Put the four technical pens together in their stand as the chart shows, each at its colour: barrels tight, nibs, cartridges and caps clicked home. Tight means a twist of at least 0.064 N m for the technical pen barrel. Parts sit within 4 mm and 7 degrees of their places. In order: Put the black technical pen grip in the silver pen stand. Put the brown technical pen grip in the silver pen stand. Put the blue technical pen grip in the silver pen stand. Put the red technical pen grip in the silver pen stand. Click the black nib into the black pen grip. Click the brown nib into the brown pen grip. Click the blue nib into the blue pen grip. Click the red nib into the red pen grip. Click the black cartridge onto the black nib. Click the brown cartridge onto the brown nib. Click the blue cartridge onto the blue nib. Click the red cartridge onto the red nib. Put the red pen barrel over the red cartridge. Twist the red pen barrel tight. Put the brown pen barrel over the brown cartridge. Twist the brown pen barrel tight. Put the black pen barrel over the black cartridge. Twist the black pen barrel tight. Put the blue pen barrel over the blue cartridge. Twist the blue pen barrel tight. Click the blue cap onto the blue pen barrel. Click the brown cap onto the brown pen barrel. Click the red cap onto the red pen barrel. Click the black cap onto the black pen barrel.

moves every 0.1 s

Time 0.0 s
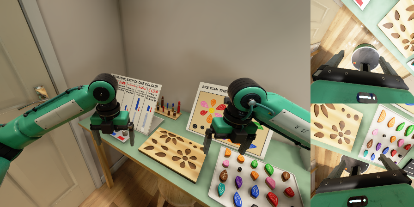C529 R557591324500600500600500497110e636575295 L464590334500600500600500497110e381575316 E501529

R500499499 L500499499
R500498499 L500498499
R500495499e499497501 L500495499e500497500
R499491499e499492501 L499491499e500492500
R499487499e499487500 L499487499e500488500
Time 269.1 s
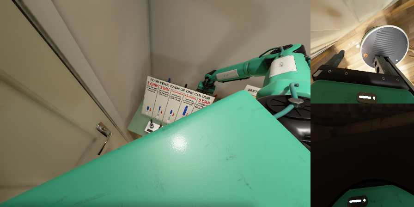C560 R590711387500600500592500462026e616581337 L425746219500600500590500543110e426631148 E474560

hold
hold
R500499499500500500474
hold
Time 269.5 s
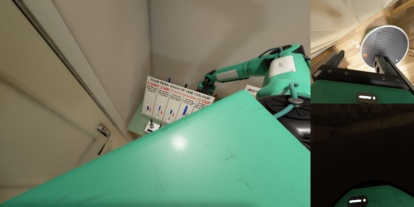C560 R590711387500600500592500462014e615581337 L425746219500600500590500543110e426631148 E474560

hold
hold
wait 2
R499494499
R499489499
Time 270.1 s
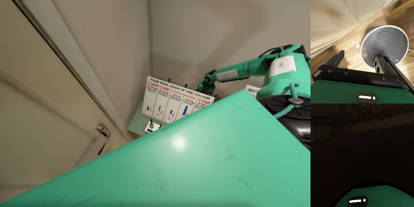C560 R590710387500600500592500462011e616581337 L425746219500600500590500543110e426631148 E474560

R499483499
R499477499
R499467499
R499460497
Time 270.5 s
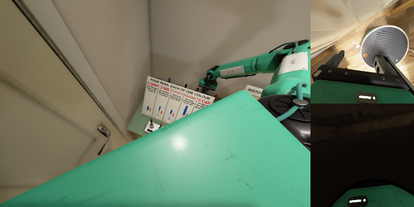C560 R590699387500600500592500462011e620575335 L425746219500600500590500543110e426631148 E474560

R497452496
R496447495
R495445493
R494445492e519477481
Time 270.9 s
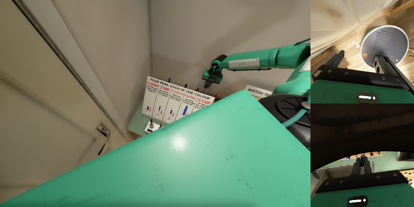C560 R589678385500600500592500462011e630565327 L425746219500600500590500543110e426632148 E474560

R494444491
R492444490499501500500
R489446487499503500500
R484449483499504500500
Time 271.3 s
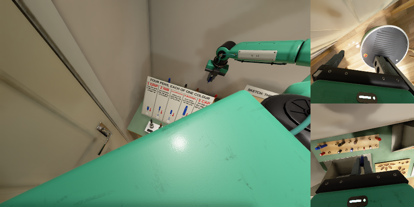C560 R585655381500600500591500459011e637558318 L425747220500600500590500543110e426632148 E474560

R477454476499507499500
R470461470500509499500
R465470465500511500500
R462478461499513501500
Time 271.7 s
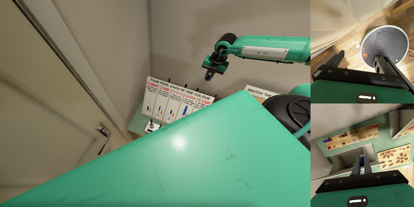C560 R572641369500600500585500447011e640556313 L425747220500600500590500543110e426632148 E474560

R461488459499515500500
R461496458499516500500
R460504458500517500500
R461509459500518500500
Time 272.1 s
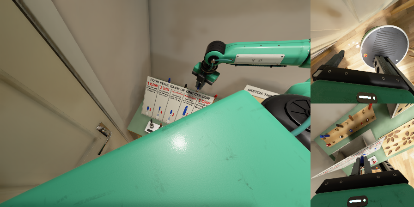C560 R556640352501600500570499429011e638557316 L425747220500600500590500543110e426632149 E474560

R463515461500519501500e483506525
R465519463500520501500
R466522464500519500500
R467526464499519500500
